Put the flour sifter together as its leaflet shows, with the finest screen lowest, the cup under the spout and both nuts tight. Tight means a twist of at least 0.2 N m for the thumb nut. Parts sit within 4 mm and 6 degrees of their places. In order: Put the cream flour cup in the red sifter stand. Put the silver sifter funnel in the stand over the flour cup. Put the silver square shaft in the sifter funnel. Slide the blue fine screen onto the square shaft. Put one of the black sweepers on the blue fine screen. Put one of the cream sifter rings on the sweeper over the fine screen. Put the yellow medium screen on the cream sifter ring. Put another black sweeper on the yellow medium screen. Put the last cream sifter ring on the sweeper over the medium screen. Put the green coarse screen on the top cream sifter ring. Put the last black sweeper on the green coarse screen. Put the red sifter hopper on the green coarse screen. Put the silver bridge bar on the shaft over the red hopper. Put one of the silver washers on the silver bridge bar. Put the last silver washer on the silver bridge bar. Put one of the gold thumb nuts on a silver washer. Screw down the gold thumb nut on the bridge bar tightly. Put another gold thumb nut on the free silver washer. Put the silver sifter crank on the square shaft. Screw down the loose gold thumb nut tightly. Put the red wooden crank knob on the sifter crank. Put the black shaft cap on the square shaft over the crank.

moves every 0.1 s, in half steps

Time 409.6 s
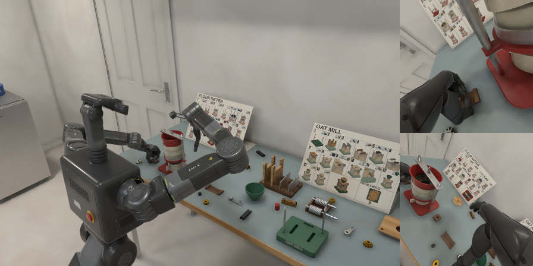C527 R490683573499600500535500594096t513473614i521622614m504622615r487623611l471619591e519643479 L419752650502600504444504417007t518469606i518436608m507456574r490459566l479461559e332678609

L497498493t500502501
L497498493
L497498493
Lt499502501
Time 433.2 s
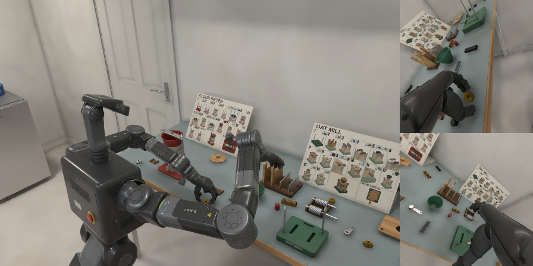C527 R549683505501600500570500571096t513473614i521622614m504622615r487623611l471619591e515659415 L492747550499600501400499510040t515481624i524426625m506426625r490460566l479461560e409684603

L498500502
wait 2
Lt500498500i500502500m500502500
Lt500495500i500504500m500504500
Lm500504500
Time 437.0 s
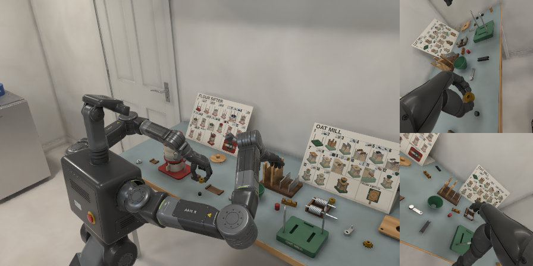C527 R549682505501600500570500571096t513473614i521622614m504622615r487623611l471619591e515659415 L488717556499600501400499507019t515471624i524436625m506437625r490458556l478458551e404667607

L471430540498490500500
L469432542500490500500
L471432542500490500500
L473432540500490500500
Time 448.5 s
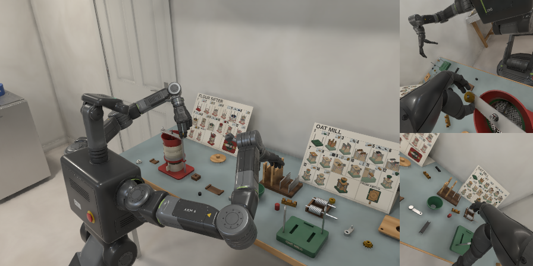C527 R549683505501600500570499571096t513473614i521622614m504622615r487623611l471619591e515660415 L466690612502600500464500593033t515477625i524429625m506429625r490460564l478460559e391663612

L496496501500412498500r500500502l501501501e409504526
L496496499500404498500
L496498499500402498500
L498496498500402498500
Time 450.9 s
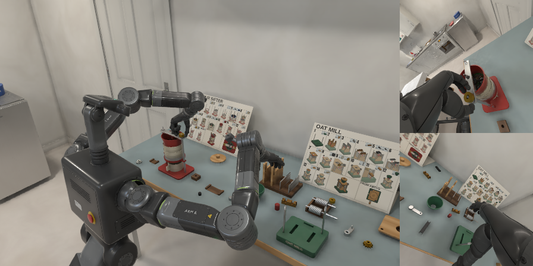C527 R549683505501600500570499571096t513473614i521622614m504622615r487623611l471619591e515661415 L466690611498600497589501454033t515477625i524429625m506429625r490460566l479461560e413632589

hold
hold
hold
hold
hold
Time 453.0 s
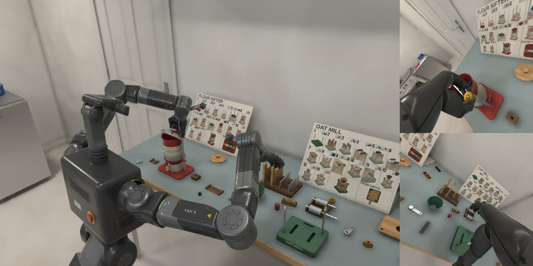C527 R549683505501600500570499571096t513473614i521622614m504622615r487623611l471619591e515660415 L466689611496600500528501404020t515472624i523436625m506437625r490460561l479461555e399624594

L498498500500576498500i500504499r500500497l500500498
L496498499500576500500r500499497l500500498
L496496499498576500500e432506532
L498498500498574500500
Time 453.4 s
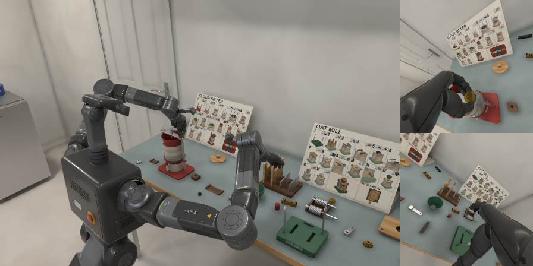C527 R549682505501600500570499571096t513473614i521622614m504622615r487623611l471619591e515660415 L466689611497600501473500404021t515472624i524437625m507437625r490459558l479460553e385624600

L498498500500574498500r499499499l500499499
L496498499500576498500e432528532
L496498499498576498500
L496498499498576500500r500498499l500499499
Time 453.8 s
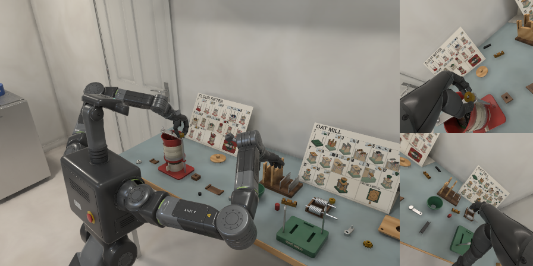C527 R549683505501600500570499571096t513473614i521622614m504622615r487623611l471619591e515660415 L466689611498600502427500432020t515472624i524437625m507437625r490459557l478459552e372629606

L496498499500576500500
L496498499500576498500e460540520
L496498499500576498500t501490498i499505499
L496498499500576500500t501492498i499504499
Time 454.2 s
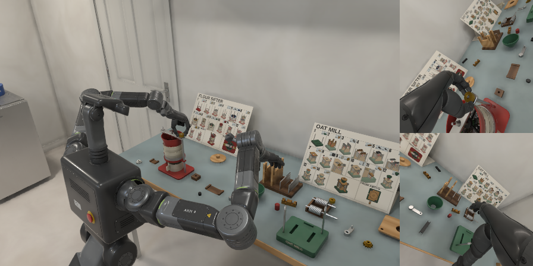C527 R549683505501600500570499571096t513473614i521622614m504622615r487623611l471619591e515660415 L466689612500600503402501480020t515472624i524437625m507437625r490457556l478459551e363638610

L496498499500576500500
L496498499500578500500
L496500499500576498500
L496500499500568498500e529528507
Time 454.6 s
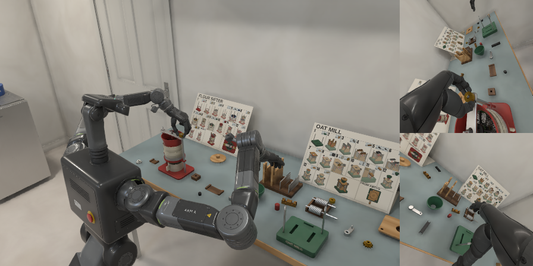C527 R549683505501600500570499571096t513473614i521622614m504622615r487623611l471619591e515660415 L466690612502600502406501533020t515472624i524436625m507437625r490457556l478459551e365648614

L496498499500556500500
L496498499500542500500
L496498499500530500500t500492498i499505498
L496498499500516500500t500493499i499505499
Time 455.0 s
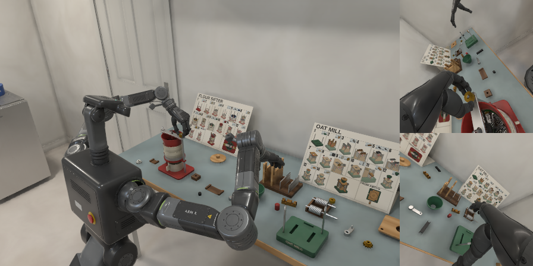C527 R549683505501600500570499571096t513473614i521622614m504622615r487623611l471619591e515661415 L466690612502600501419501558020t515472624i524436625m507437625r490457556l478459551e371651614

hold
Li499504499
Lt500491498i499505499
Lt500490497i499505498
Lt500495499i500503499m500503499
Lt500501500i501500500m500501500
Li500499500m500499500
Lt500502500i500498500m500498500
Lt500502500i499498500m500498500
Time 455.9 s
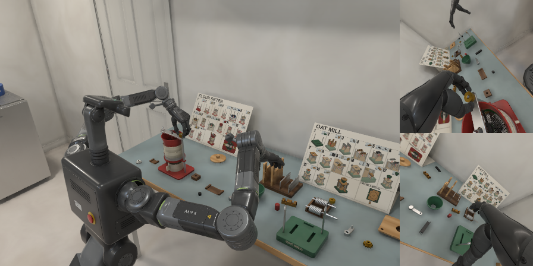C527 R549683505501600500570499571096t513473614i521622614m504622615r487623611l471619591e515661415 L466689612502600501419501558023t515474624i524435625m507436626r490457556l478459551e372651614

Lt500503500i500497500m500497500
Lt500504500i500495500m500493500r500501502l500501501
Lt500502500r500503504l501502505
Lm500497500r500502506l500501504
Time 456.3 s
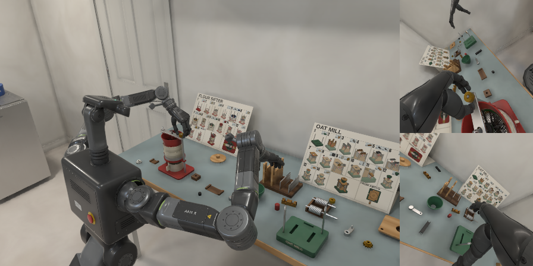C527 R549683505501600500570499571096t513473614i521622614m504622615r487623611l471619591e515661415 L466690612502600501419501559032t515477624i524430625m507429626r490458558l478460553e371651614

Lr500501503l500501503
L498498500500494500500r500500502l500500502
L496498499500480500500r500500502
L496498499500464500500
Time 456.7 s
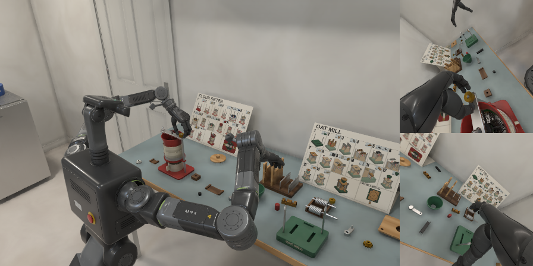C527 R549683505501600500570499571096t513473614i521622614m504622615r487623611l471619591e515661415 L466690612502600501415501553033t515477624i524429625m507429626r490460562l478460557e370651614

L496498499500448500500r500500502l500500502e464474496
Re500494500 L496498499500432500500r500500502
L498496498502420498500r500500502e468442483
L498504498500416500500r500500502l501500501
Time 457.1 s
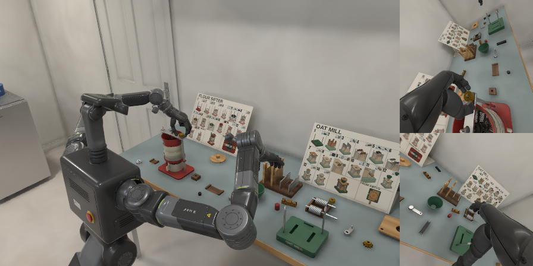C527 R548683505501600500570499571096t513473614i521622614m504622615r487623611l471619591e515661415 L465690612500600502400500510033t515477624i524429625m507429626r490460565l478460558e363644613

L500492498500414500500e498432471
L498498500500412500500
L498498500500406500500
L498496500500402500500e554438464
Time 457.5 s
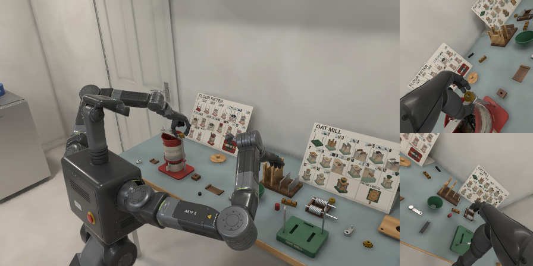C527 R549683505501600500570499571096t513473614i521622614m504622615r487623611l471619591e516661415 L465690611499600502414500449033t515477624i524429625m507429626r490460566l479460559e366631607

L498496500500398500500
L500496500502398500500e584452455
L500500500500398500500
L500498500500398502500e597476453
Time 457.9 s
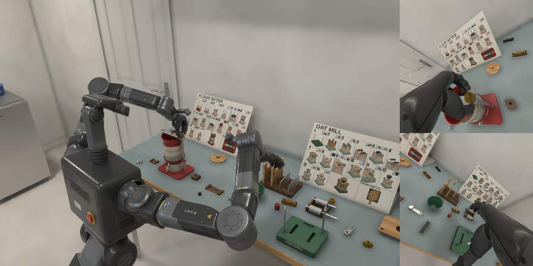C527 R549683505501600500570499571096t513473614i521622614m504622615r487623611l471619591e515661415 L466689611498600501469501405033t515477624i524429625m507429626r490460566l479460559e382621599

L498500500500398502500
L498500498500398502500
L496502497498398502500
L498500498498400502500
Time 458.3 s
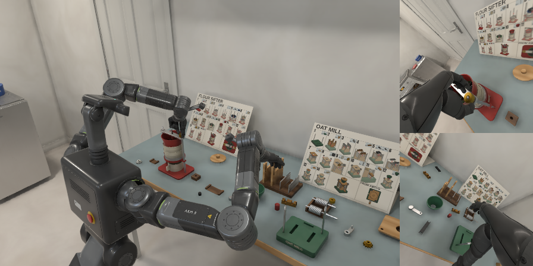C527 R549683505501600500570499571096t513473614i521622614m504622615r487623611l471619591e515661415 L466689611498600499540500408033t515477624i524429625m507429626r490460566l479460559e400622591

L498500498500412502500
L496500497500428502500
L496498499500444500500
L496498499500460500500
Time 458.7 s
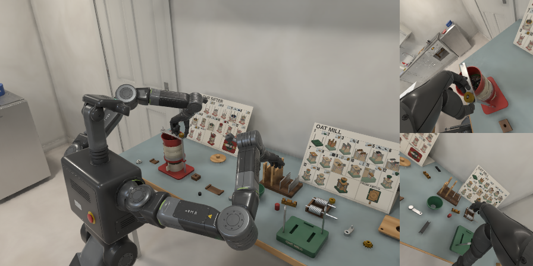C527 R549683505501600500570499571096t513473614i521622614m504622615r487623611l471619591e515661415 L466690611498600498582501443033t515477624i524429625m507429626r490460566l479460559e412628588

L496498499500478500500
hold
hold
Lt500498500i500503500m500503500
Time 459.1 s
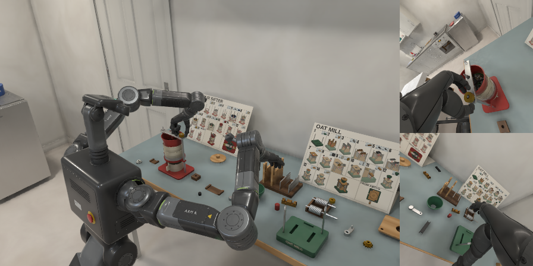C527 R549683505501600500570499571096t513473614i521622614m504622615r487623611l471619591e515661415 L466690611498600498587501451033t515477624i524429625m507429626r490460566l479460559e413630588

Lt500495500i500505500m500506500
Li500505500
Lt500495500i500505500m500506500
Lt500496500i500505500m500506500
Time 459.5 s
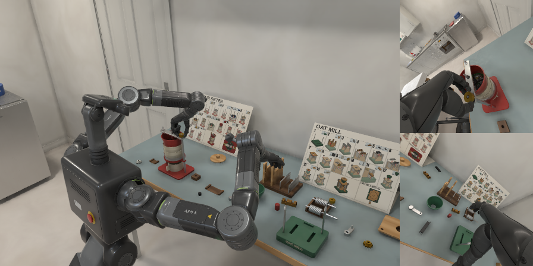C527 R549683505501600500570499571096t513473614i521622614m504622615r487623611l471619591e515661415 L466690611498600498587501451022t515473625i524435626m507436626r490460566l479460559e413630588

Lt500501500i500505500m500503500
Lt500498500i500501500m500502499
L498500500500508500500t501493498i499502499m500503498r500500499
L498500500500520500500t501488497i499504498m499505497r500500497l500500498e490486496
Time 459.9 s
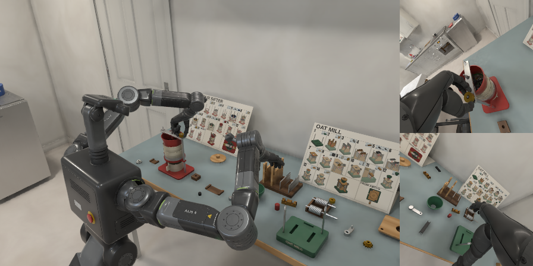C527 R549683505501600500570499571096t513473614i521622614m504622615r487623611l471619591e515661415 L466690611497600498585501448021t515472625i524436626m507437626r490460566l479460559e413629588

L498498500498534500500t501487496i499505498m499506497
L496498499498546498500i499506498r500500497l501500497
L496498501500560498500t500491498i499505499m500505499r500500497
L496496501500572500500t500493499i499504499m500504499l501500498
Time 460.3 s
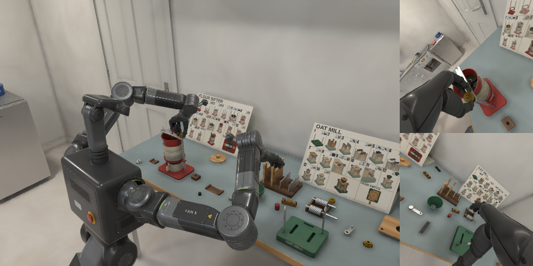C527 R549683505501600500570499571096t513473614i521622614m504622615r487623611l471619591e515661415 L466690611497600499561500420020t515472624i524437625m506437625r490460562l479460556e407625590

L496496501500578500500r500500497l500500498e445474518
L496498499500578498500t499492498l500500498
L496498499500578498500r500500497l500500498
L498498500500578500500
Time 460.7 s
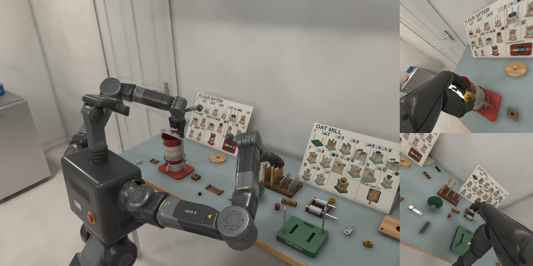C527 R549683505501600500570499571096t513473614i521622614m504622615r487623611l471619591e515661415 L466690611497600500508500400020t515472624i523437625m506437625r490460559l479460553e394621594

L498498502500578500500t499490497m500504498r500499498l500499498e433502530
L496498501500578498500t499489497i500505499m500505498
L496498501500578498500m500504499
L496498501498578500500r499499499l500499499e430526533
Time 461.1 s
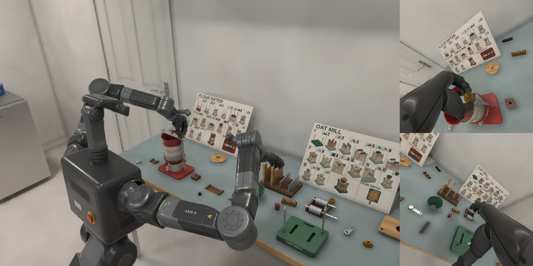C527 R549683505501600500570499571096t513473614i521622614m504622615r487623611l471619591e515661415 L466690611498600502453501412020t515472624i524437625m506437625r490459557l479459552e380623601

L496498501498576500500t500488497m500505498
L496498501498578500500i499505498
L496500501500578498500t499489497r500499499e447542528
L498498502498578498500
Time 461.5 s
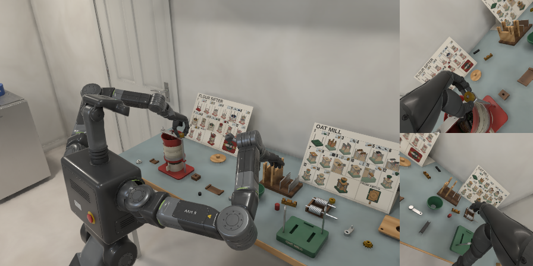C527 R549683505501600500570499571096t513473614i521622614m504622615r487623611l471619591e515661415 L465690611499600503413501451019t515471624i524437625m506437625r490458556l478459551e367631607

L498498502498576500500
L498498502498578500500
L498498502500578500500
L498498502498578500500e507546517
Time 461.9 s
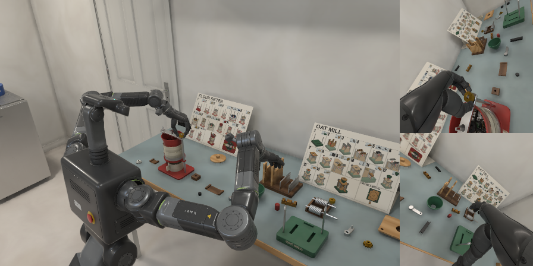C527 R549683505501600500570499571096t513473614i521622614m504622615r487623611l471619591e515661415 L466690612500600503400500504019t515471624i524437625m506437625r490458556l478459551e363641612

L498498502498578500500
L498498502498578500500
L498498502498570500500
L498498500498560500500e542520503
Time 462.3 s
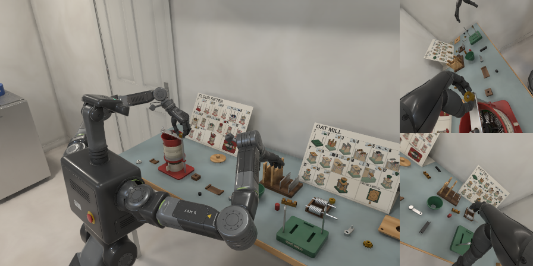C527 R549683505501600500570499571096t513473614i521622614m504622615r487623611l471619591e515661415 L466690612502600502415501553019t515471624i524436625m506437625r490458556l478459551e369650614

L498498500498544500500
L498498500498532500500
L498498500500518500500
L498498500
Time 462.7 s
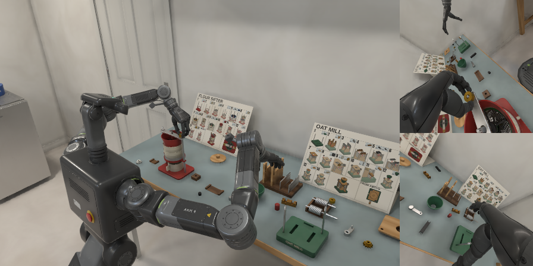C527 R549683505501600500570499571096t513473614i521622614m504622615r487623611l471619591e515660415 L466690612503600502428501569019t515471624i524436625m506437625r490458556l478459551e374651614

hold
Lt499491498r500499499
Lt499492498m501504499
Lt499495499i499503499m500502499
Lt500499500i500501500m500501500r500501500
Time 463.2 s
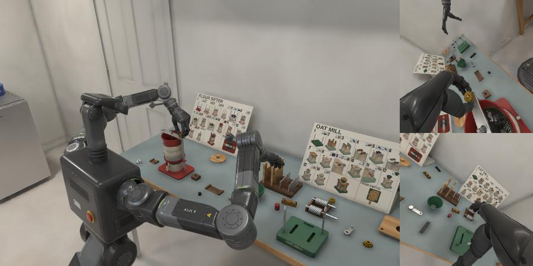C527 R549683505501600500570499571096t513473614i521622614m504622615r487623611l471619591e515660415 L466690612503600502428501569021t515472624i524436625m506437626r490458556l478459551e375651614

Lt500501500i500499500m499499500
Lt500501500i500498500m500498500
Lt500502500i500497500m500497500
Lt500502500i500497500m500497500
Lt500505500i500495500m500494500r500500503l500501502
Lt500503500r500501503l500502505
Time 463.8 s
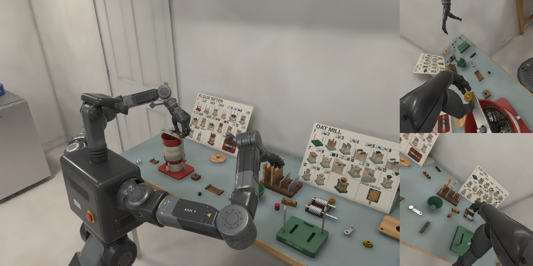C527 R549683505501600500570499571096t513473614i521622614m504622615r487623611l471619591e515660415 L466690612503600502428501569028t515475624i524432625m506433626r490458556l478459551e375651614

Lr500501507l500501504
hold
L496498499500494500500i499500500l501501503
L496498499500482500500r500500502
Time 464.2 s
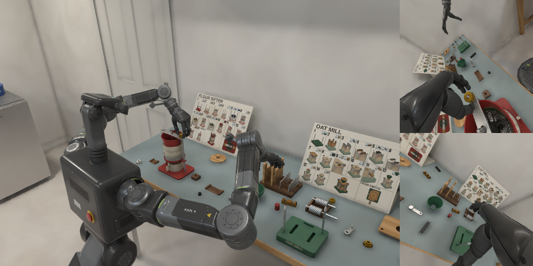C527 R549683505501600500570499571096t513473614i521622614m504622615r487623611l471619591e515660415 L466690612502600502427501568033t515477624i524429625m506429626r490459563l478460556e374651614

L496498501500464500500r500500502l501501503
L498498502500446500500r500500502l500500502
L498498500500430500500e454470495
L498496498500420500500l500500501e457452489
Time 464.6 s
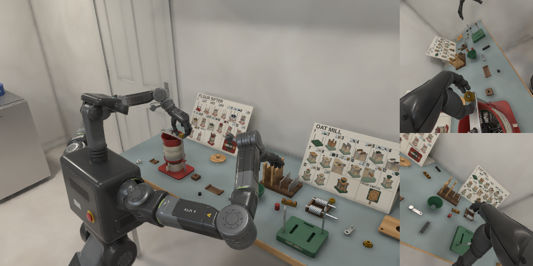C527 R549683505501600500570499571096t513473614i521622614m504622615r487623611l471619591e515660415 L466690612501600502407500538033t515477624i523429625m506429626r490459565l479461559e367648614

L496496497500416500500e466440483
L498496500500414498500
L498502500500416500500
L498498498500414500500e517440472
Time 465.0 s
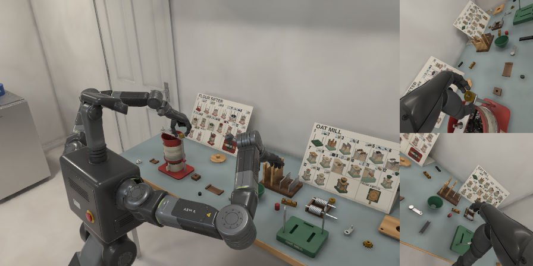C527 R549683505501600500570499571096t513473614i521622614m504622615r487623611l471619591e515660415 L465690612499600503402500479033t515477624i523430625m506429626r490459565l479461559e363636610

L498498498500410500500
L498496500500408500500
L500496500500402500500
L500498500500396500500
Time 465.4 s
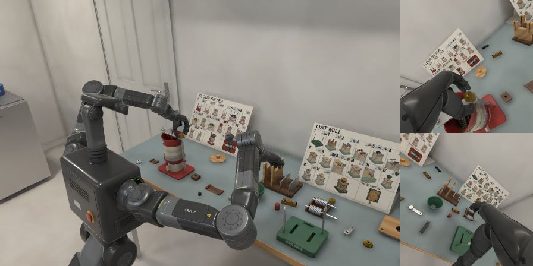C527 R549682505501600500570499571096t513473614i521622614m504622615r487623611l471619591e515660415 L465690611498600502436500423033t515477624i523430625m506429626r490459565l479461559e373625604

L500498500502394500500
L498498500500394500500e599476453
L498500500500394502500
L496498499500394502500
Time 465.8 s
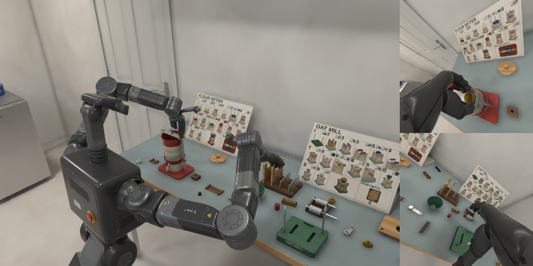C527 R549683505501600500570499571096t513473614i521622614m504622615r487623611l471619591e515660415 L466690611498600501506501400033t515477624i523430625m506429626r490459565l479461559e392621595

L496500497500392502500e591516462
L496500497498398502500
L498500498498412502500
L498502498498428502500
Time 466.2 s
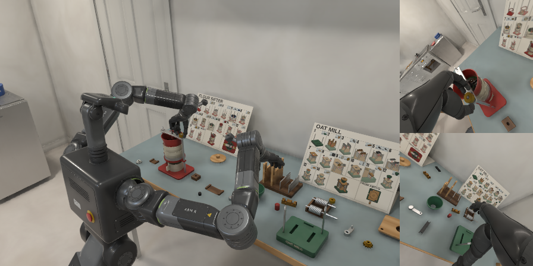C527 R549683505501600500570499571096t513473614i521622614m504622615r487623611l471619591e515660415 L466690611498600498570501429033t515477624i523430625m506429626r490459565l479461559e408625590

L498500500500446500500
L496498499500462500500e524514488
L496498499500482500500
hold
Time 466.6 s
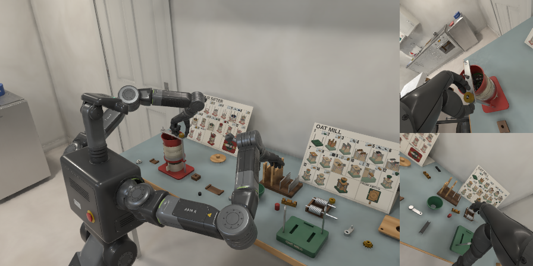C527 R549683505501600500570499571096t513473614i521622614m504622615r487623611l471619591e515660415 L466690611498600498588501452033t515477624i523430625m506429626r490459565l479461559e414629588

L496498499
hold
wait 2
Lt500496500i500503500m501504500
Lt500495500i500504500m501505500
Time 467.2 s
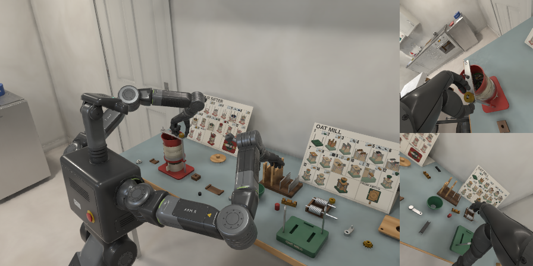C527 R549683505501600500570499571096t513473614i521622614m504622615r487623611l471619591e515660415 L466690611498600498587501451032t515476624i523430625m506430626r490459565l479461559e414629588

Lt500495500i500504500m500506500
Lt500495500i500504500m500506500
Lt501500500i500504500m500506500
Lt500501500i500504500m500503500
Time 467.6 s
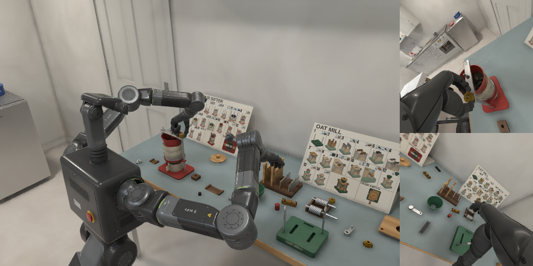C527 R549683505501600500570499571096t513473614i521622614m504622615r487623611l471619591e515660415 L466690611498600498587501451022t515473625i523435625m507436626r490459565l479461559e414629588

L498498500500502500500t500498499i501500500m500502499
L498500500500512500500t500492498i500501499m500503498l500500499
L498500500500524500500t501487497i499502499m500505498r500500497l500500498
L496498499500538500500t501487497i499504499m499506498l501500497
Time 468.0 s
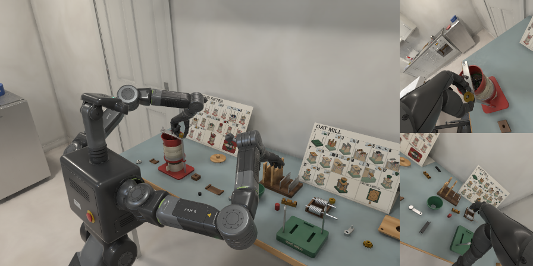C527 R549683505501600500570499571096t513473614i521622614m504622615r487623611l471619591e515660415 L466690611497600498583501444020t515472624i524436625m507437626r490459565l479461559e412628588

L496498501500550498500i499504499r500500497
L496498501500564498500i500505499r500500497l501499497
L496498501500574500500e449472514
L496498501500578500500t499489497r500500497l500500498
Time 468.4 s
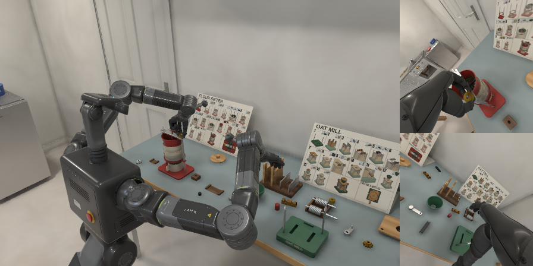C527 R549683505501600500570499571096t513473614i521622614m504622615r487623611l471619591e515660415 L466690611497600499551501414019t516471624i524436625m506437626r490459561l479460555e404623591

L496498501500578500500r500500497l500500498
L496498501500578500500
L496498501498578500500r500499497l500499498e433494528
L496498501498578498500
